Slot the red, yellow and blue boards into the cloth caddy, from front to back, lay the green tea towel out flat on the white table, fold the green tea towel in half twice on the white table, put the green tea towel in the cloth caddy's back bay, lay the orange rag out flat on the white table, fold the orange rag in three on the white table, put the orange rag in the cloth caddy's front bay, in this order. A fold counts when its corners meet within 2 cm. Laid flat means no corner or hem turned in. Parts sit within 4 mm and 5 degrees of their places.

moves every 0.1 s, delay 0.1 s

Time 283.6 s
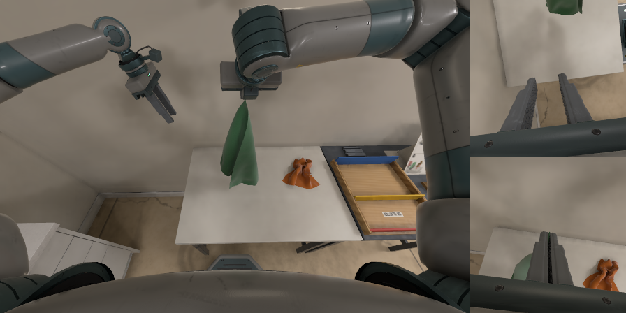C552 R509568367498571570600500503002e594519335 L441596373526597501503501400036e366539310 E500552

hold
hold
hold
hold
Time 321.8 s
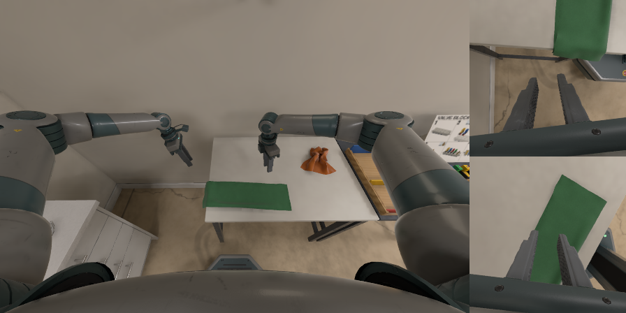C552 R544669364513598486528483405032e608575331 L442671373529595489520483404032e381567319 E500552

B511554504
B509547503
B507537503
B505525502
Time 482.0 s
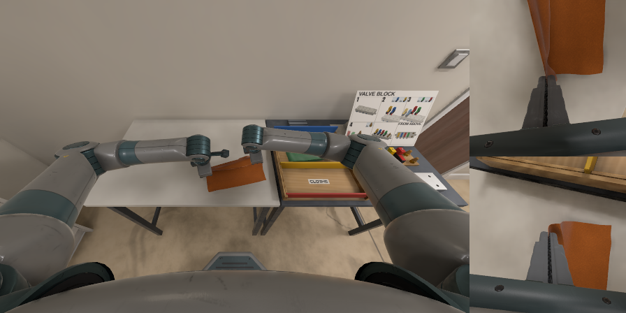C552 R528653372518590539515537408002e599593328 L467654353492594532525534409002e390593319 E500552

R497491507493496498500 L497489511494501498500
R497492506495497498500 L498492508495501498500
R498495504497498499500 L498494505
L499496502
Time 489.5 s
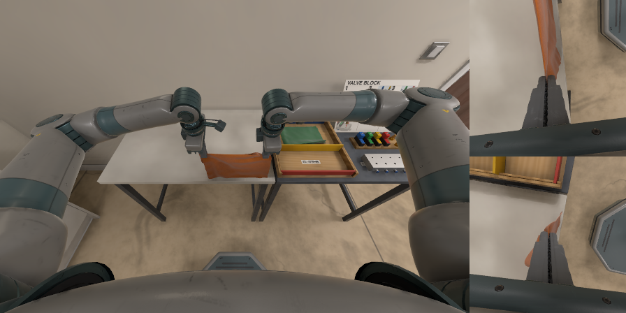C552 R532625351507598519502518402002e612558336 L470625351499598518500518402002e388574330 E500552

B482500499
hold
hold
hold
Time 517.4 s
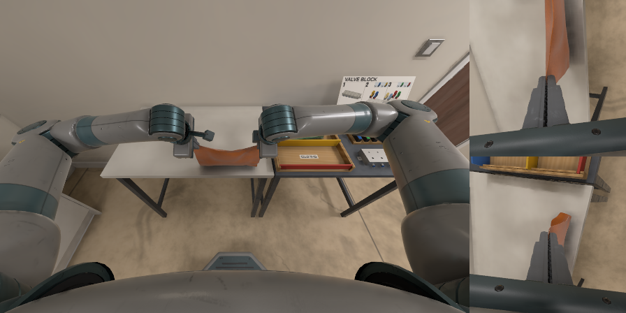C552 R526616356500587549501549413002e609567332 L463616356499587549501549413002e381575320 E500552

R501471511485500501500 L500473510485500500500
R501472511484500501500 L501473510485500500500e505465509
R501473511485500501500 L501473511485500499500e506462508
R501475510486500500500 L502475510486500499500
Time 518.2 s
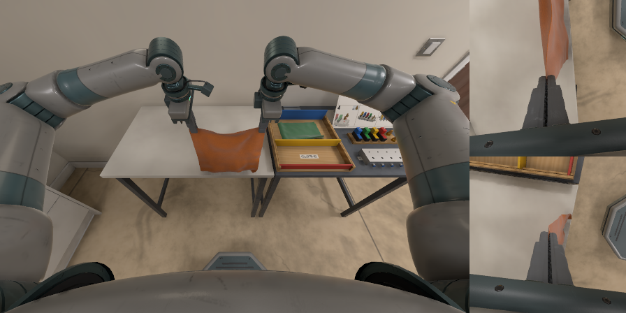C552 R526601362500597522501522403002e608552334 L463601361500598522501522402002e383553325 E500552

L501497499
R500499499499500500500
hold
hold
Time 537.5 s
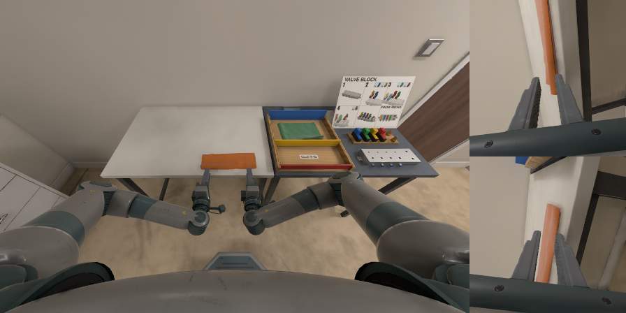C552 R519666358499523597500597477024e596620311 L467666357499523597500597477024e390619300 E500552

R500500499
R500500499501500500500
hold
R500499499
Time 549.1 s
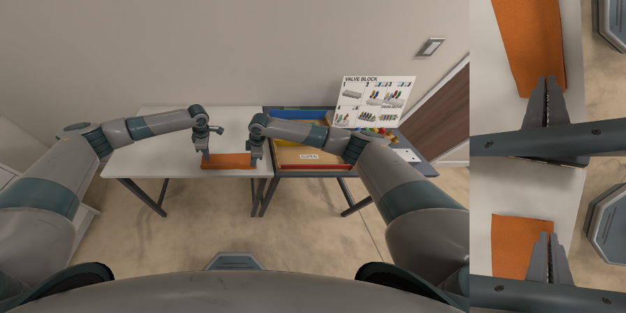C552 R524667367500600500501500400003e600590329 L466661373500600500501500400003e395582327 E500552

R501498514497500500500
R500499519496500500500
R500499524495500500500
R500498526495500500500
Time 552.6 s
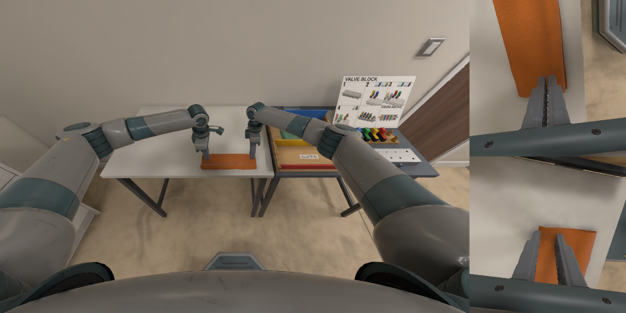C552 R525672386501599485501485401023e582589335 L466661373500600500501500400003e395582327 E500552

hold
hold
hold
R500497499
R500493499
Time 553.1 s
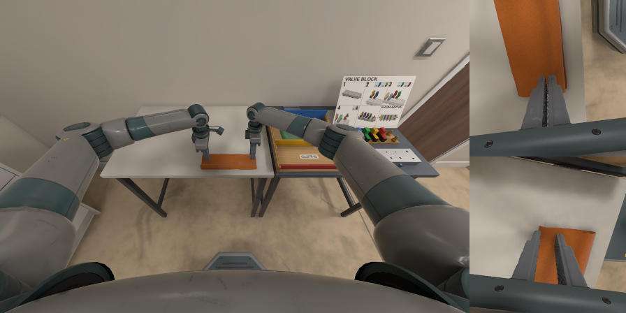C552 R525672385501599485501485401023e583589335 L466661373500600500501500400003e395582327 E500552

R499486498499500500500
R498480497
R496479493503500500500
R493481489507500501500
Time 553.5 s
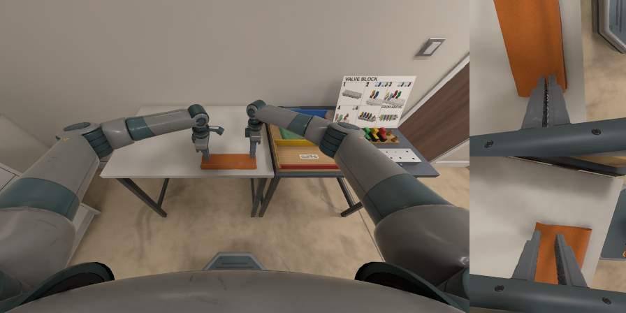C552 R525668385501599485501485401023e584587335 L466661373500600500501500400003e395582327 E500552

R491484486509500501500
R491486486510500501500
R492489487509500500500
R493492489507500500500
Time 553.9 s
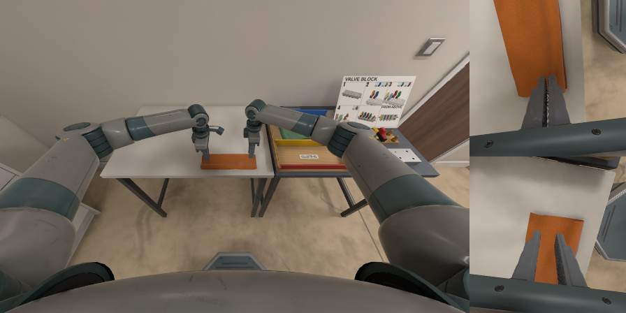C552 R522663381500600494501494400023e589586334 L466661373500600500501500400003e395582327 E500552

R495495492
hold
hold
hold
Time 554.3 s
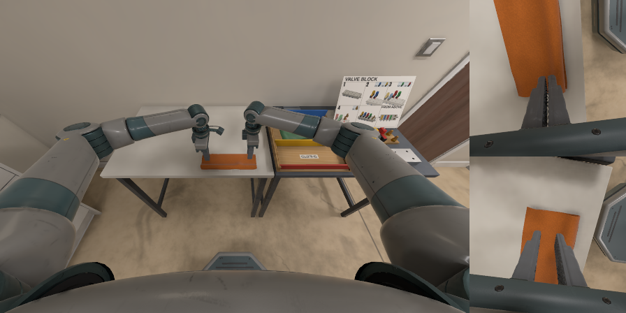C552 R520662379500600499501499400023e592586333 L466661373500600500501500400003e395582327 E500552

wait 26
R500501499 L501502501
R500504499501500500500 L501505503
R500508499 L500509505
R500512499 L500512506
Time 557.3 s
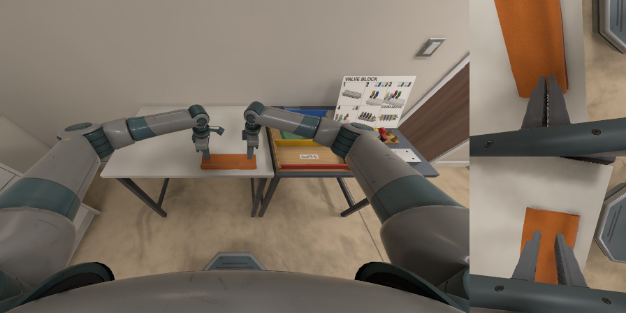C552 R520663379500600499501499400023e592586333 L466662374500600500501500400003e396582327 E500552

R500514499 L500515506
R500515499501499500500 L500516506
R500515499 L500517504501500500500
R501516500 L500517502
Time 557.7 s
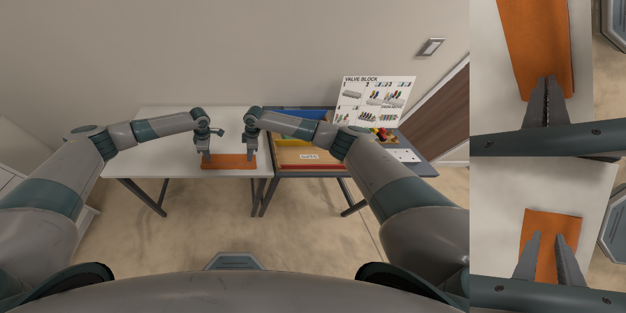C552 R520667379500600500501500400023e591589332 L466667376500600500501500400003e397584327 E500552

R501514499 L500515501
R501512499 L500512501
Le505501502
R500503499
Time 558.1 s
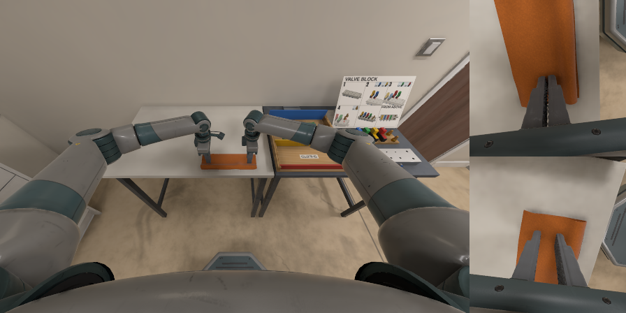C552 R521672379500600500502500400023e591591332 L466672377500600500501500400003e399587326 E500552

R500501499 L500502499
hold
hold
R500500498 L500502498
R500500496 L500502496
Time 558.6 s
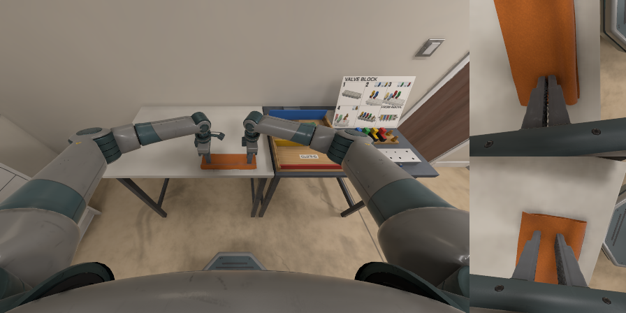C552 R520672379500600501502501400023e590592332 L466673377500600500501500400003e399587327 E500552

R500500492e501498500 L500502491
R500500488 L500502486
R500500485 L500502483
R500501483 L499502481
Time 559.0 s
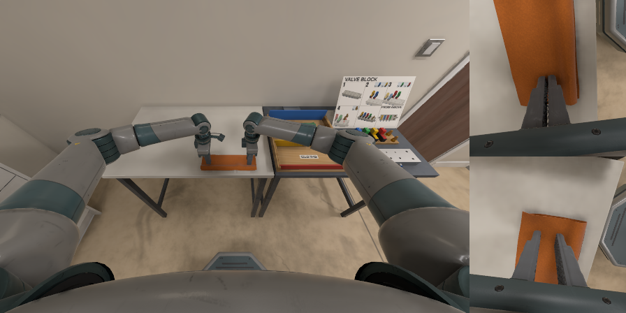C552 R520673377500600501502501400023e591591331 L466673375500600501501501400003e398587326 E500552

R501501483 L498502481
R501501482 L498502481
R501501481 L499502480
R500501481 L500502479
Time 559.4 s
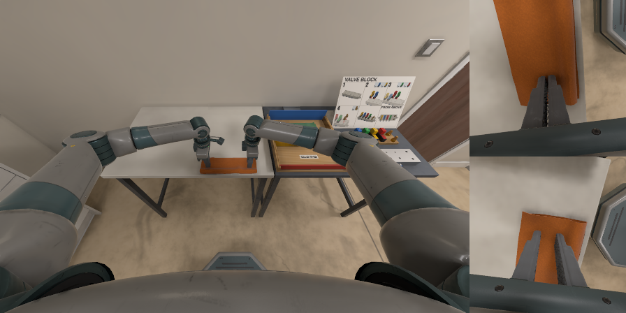C552 R520673372500600501502501400023e594592330 L465673370500600501501501400003e395588325 E500552

R501501481 L500501479
R501501482 L500501481
R501500485 L499501484
R500500489 L500501488
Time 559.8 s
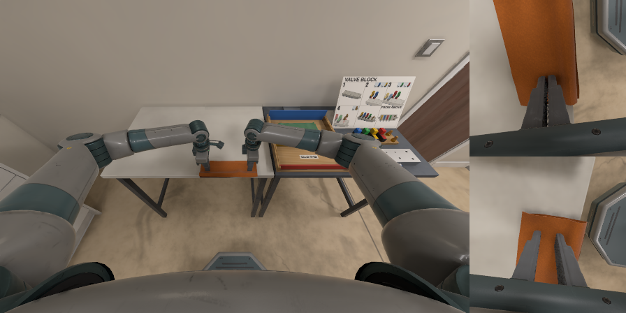C552 R521673367500600501502501400023e596593329 L466673364500600501501501400003e393588323 E500552

R500501493
L500501495
hold
hold
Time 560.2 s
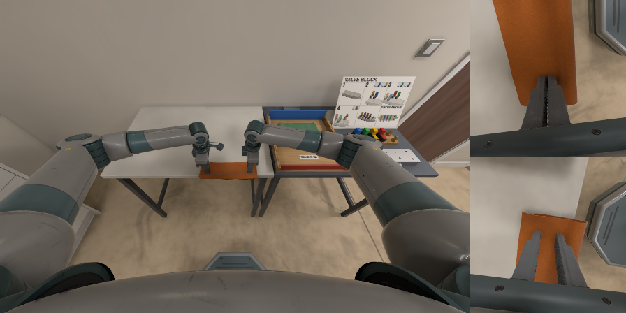C552 R521673365500600501502501400023e597594329 L466673362500600501501501400003e392589323 E500552

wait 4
R501500498
R500499498 L500499499
R500496498 L500497499
R501492499 L500493499
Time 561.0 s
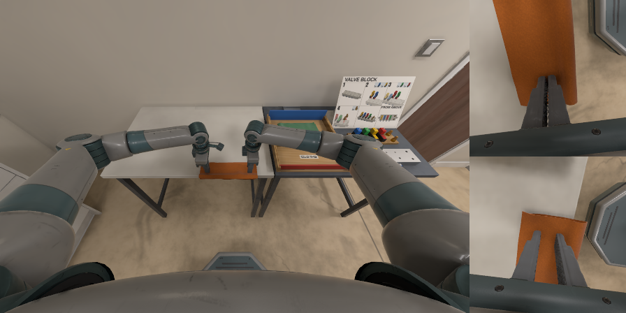C552 R521673365500600501502501400023e597593329 L466673362500600500501500400003e392589322 E500552

R501488499 L499489499
R501488499 L500487499
R500490498 L500489499
R500493498
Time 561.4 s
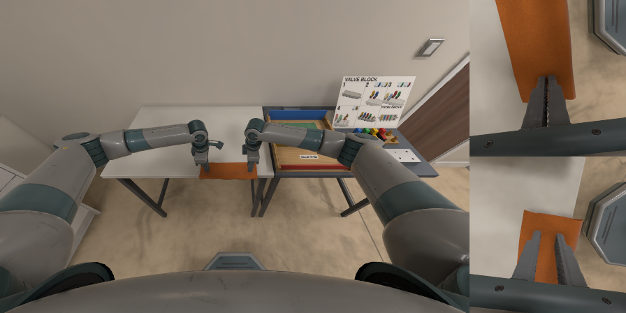C552 R521670365500600501502501400023e598592329 L465670362500600500501500400003e391587323 E500552

hold
hold
hold
R501498498501500500539 L500498498501500500540
R501498498503500500500 L500497497503500500540
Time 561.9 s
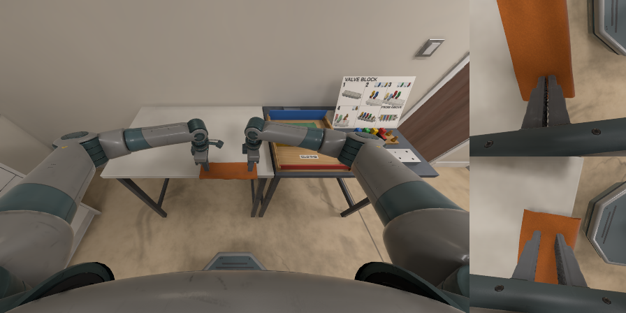C552 R521669364500600501502501400023e598592329 L465669362500600500501500400003e391587323 E500552

R502496496507500500500 L500494496507500500540
R502494495510501500500 L500492495510500500529
R503490493514501500500 L499490493514500500500
R503487492517500500500 L498488492517500500500
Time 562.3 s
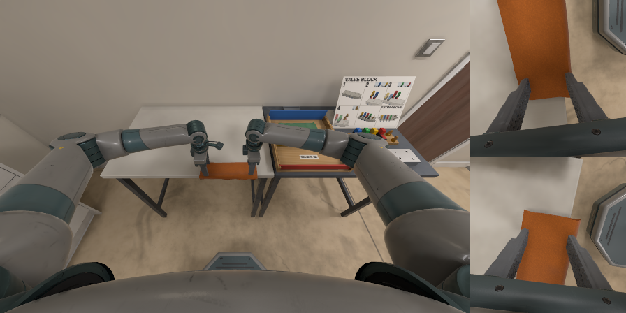C552 R521668364500600506502506400062e600592328 L465668361500600506501506400062e389587321 E500552

R504486491520500500500 L498486491520500500500
R504485490521500500500 L498485490521500500500
R504486489522500500500e513504493 L497485490522500500500
R504486488522500500500 L498486489522500500500e489508489
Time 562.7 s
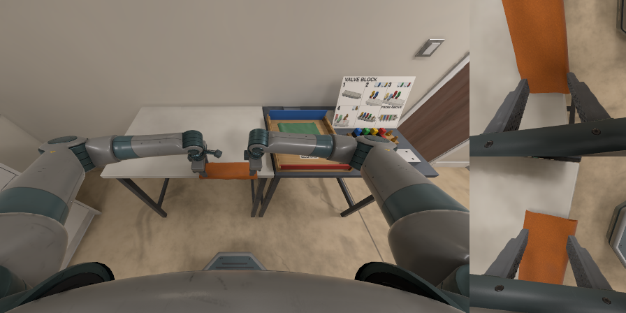C552 R522664362500596526501526404062e605592326 L465664359500597526501526403062e384587318 E500552

R503488487522500500500 L497489489522500500500
R503490487522500500500 L497491488522500500500
R503494486522501500500 L498493489523500500500
R503496486522500500500 L498494489523500500500
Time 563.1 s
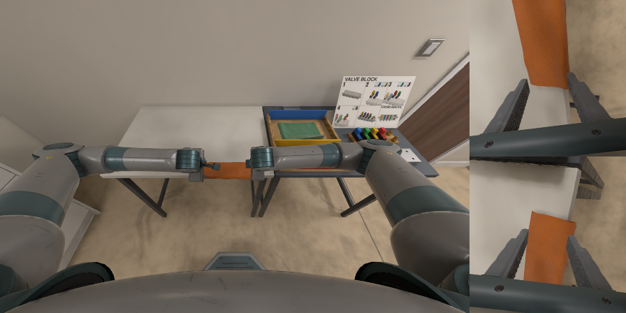C552 R524660358500587549501549413062e608594323 L463660356499587549501549413062e380590314 E500552

R503498486523500500500 L499496489523500500500
R503500486523500500500 L499499488522500500500
R503501485523500501500 L499501487522500500500
R503502484522500501500 L499503485522500500500e503528482
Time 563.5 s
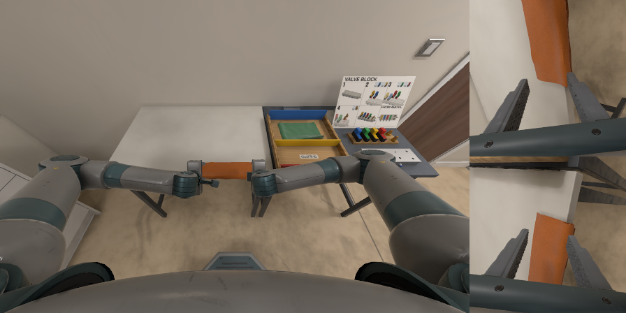C552 R525659354500573569501569427062e608602319 L463659353499573568501568427062e380598309 E500552

R503503483522500500500 L499503485523500500500
R503503483522500500500e492525485 L499503484523500500500
R503503484523500500500 L498503486523500500500
R502503486523500500500e493528480 L498503487523500500500
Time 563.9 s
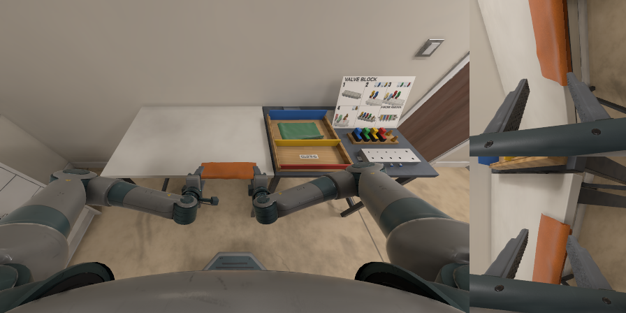C552 R526661350500554584501584446062e607611314 L462661349499554584501584446062e381608303 E500552

R501503487523500500500e495532473 L499503489523500500500
R501505489523500500500e498535467 L499505490523500500500e507527477
R501513491522500500500e500537460 L499513493522500500500e507530472
R501521494522499500500e499538455 L498522495521500500500
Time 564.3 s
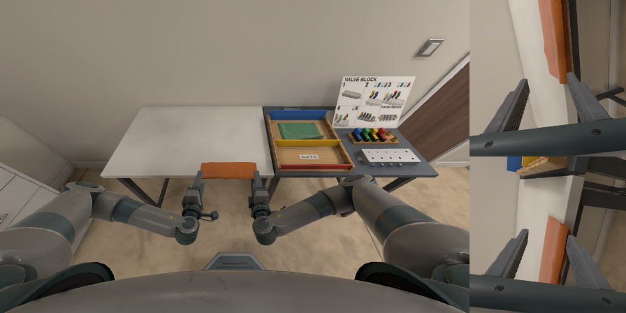C552 R526662346500532595500595468062e605620306 L462662346499532595501595468062e383616297 E500552

R501525499519499500500e498534458 L498526499519501500500
R501525503516499500500e497528464 L499525502516501500500
R502519505512499500500 L500520504512501500500
R502514504508500500500 L500514504508500500500
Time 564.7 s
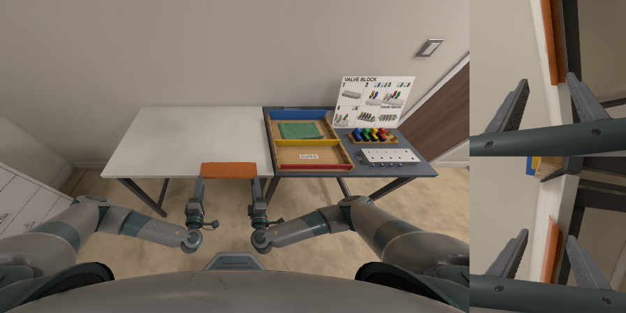C552 R526669346500511599500599489062e604631293 L461669346499511599501599489062e387625290 E500552

hold
hold
hold
hold
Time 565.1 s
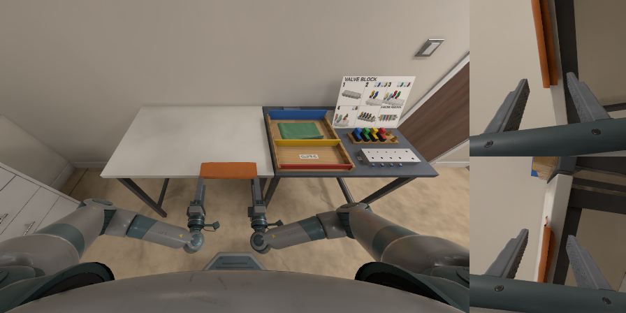C552 R527673347500504600500600496062e603634290 L461673347499504600501600496062e389628289 E500552

hold
R500500503500500500490 L500499502500500501490
R499500507 L500499505
R498500511 L500499510
R497500515500499500500 L500498514
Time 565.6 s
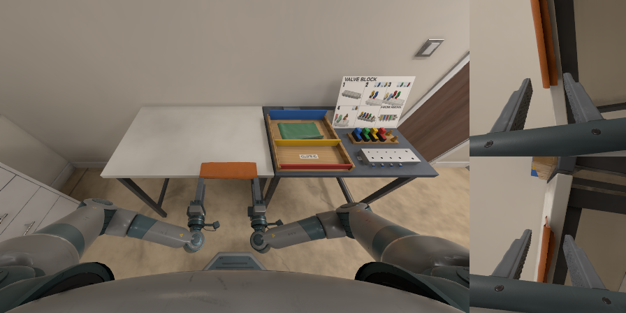C552 R527673348500504600500600496052e603634290 L461673347499504600500600496052e389627289 E500552

R498500517 L500498517
R498500518 L499498518
R499500515 L499499516
R499499512 L500499512
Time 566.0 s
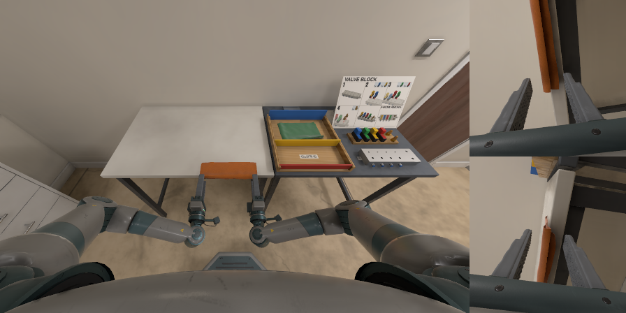C552 R526673353499504600500600496052e602633292 L461673352499504600500600496052e390626291 E500552

R500499507 L500499507
hold
hold
hold
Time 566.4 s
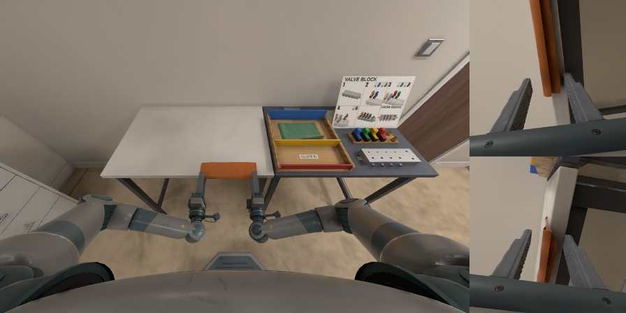C552 R525673356499504600500600496052e602633293 L461673356499504600500600496052e390626292 E500552

hold
R500499500501500500463 L500499499500501500463
hold
hold
hold
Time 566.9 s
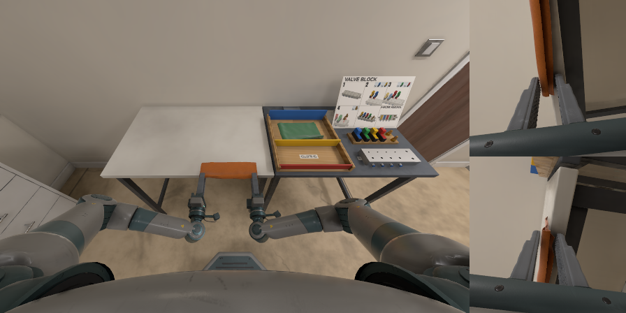C552 R525673356499503600500600497015e602633293 L461673356499504600500600496015e389625292 E500552

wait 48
R500498497 L499499497501499500500
R501497496 L499499495
R501496495499500500500 L498499493e501500500
R502496495 L499498493
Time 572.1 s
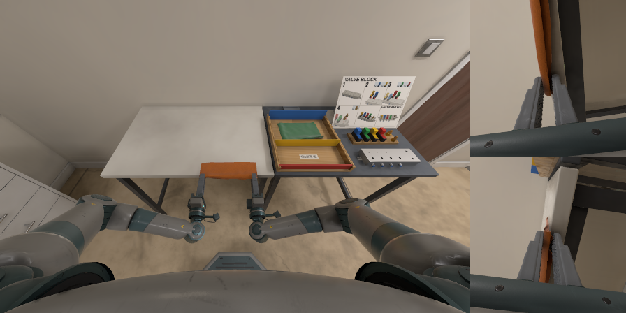C552 R525673356499503600500600497015e602633293 L460673355499503600500600497015e389626291 E500552

L499498494
R501498498
hold
hold
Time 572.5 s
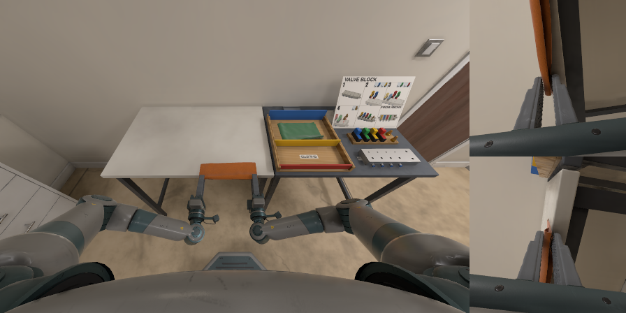C552 R526672355499504600500600496015e603632293 L460673354499503600500600497015e389626291 E500552

hold
R500499500 L501499501
R499498501 L501499504
R499498503 L501499506
R499498503 L501498506
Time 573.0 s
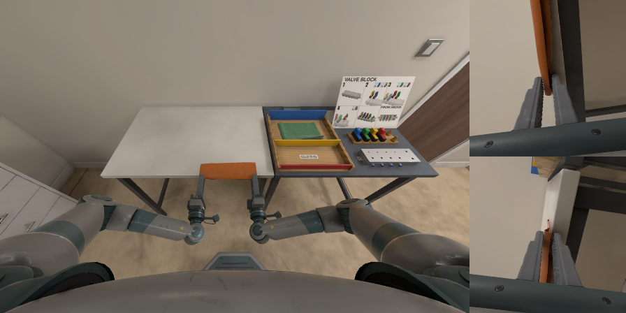C552 R526672355499504600500600496015e603632293 L460673354499503600500600497015e389626291 E500552

hold
R500499501
L500499500
hold
hold
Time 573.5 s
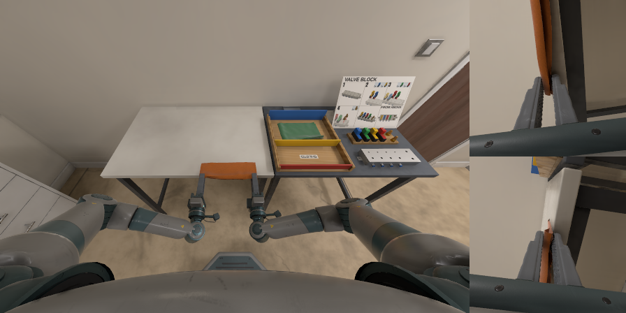C552 R526672356499504600500600496015e603632293 L460672356499503600500600497015e389625292 E500552

hold
L500499498
L500498496
L500498495
L500497494
L500497494
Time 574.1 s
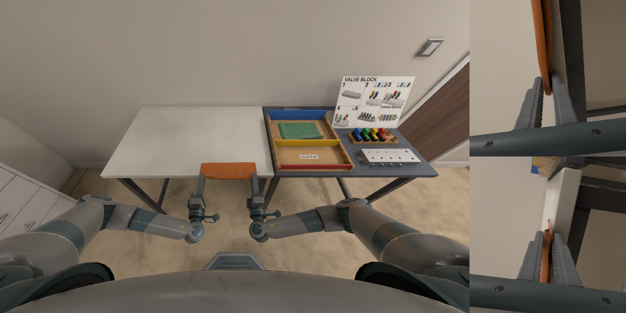C552 R526672356499504600500600496015e603632293 L460672355499503600500600497015e389625292 E500552

L501497494500500499500
hold
hold
hold
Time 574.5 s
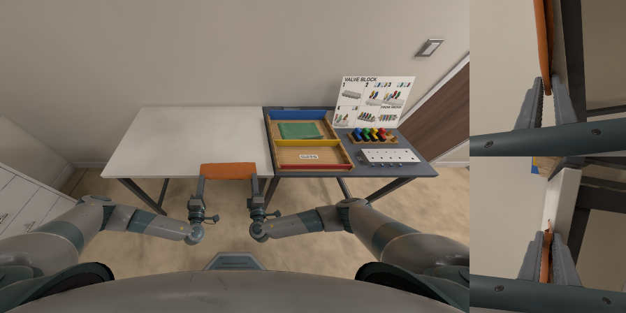C552 R526672356499504600500600496015e603632293 L460672353499503600500600497015e389626291 E500552

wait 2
L500498499500500500507
L500496499
L500496500
L501496502
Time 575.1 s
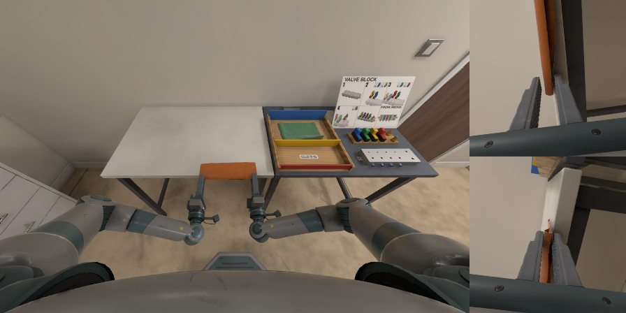C552 R526672356499504600500600496015e603632293 L460671353499503600501600497022e389625291 E500552

L501497504
L501498505
L501499505
L501500504
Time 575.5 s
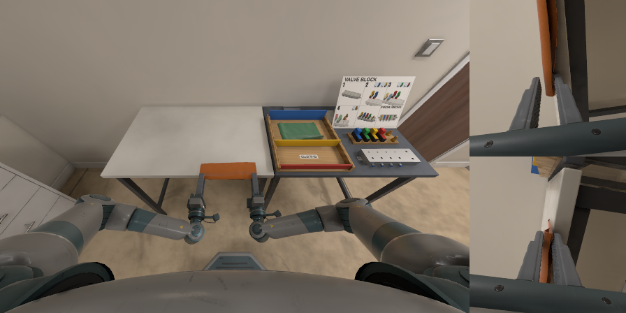C552 R526672356499504600500600496015e603632293 L460670354499503600501600497022e389625291 E500552

L501500503
hold
hold
hold
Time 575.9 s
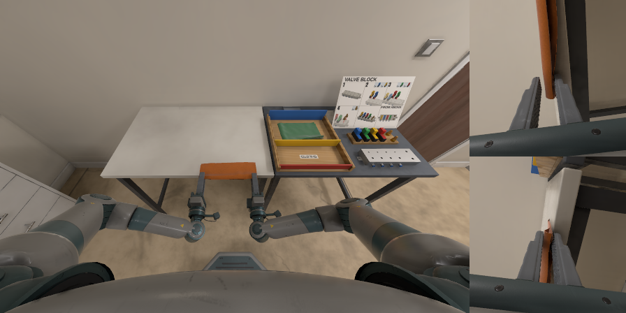C552 R526672356499504600500600496015e603632293 L461671356499503600501600497022e389625292 E500552

R500499499500500500492 L501499499500500500478
R500499499500500500492
R500499499500500501495
L500499499
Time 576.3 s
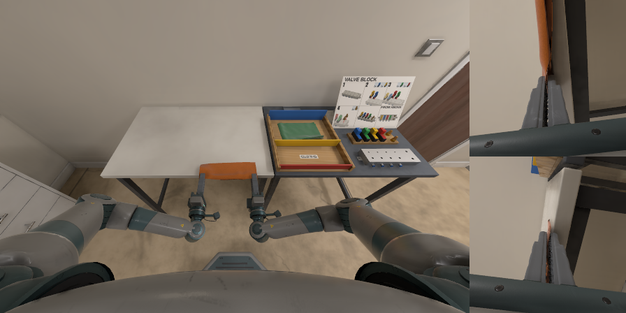C552 R526672356499504600500600496005e603632293 L461671356499503600501600497003e389625292 E500552

hold
hold
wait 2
R501496500499500499500 L500496499498500501500
R500491500498500499500e503494507 L501492500497500501500e496493506
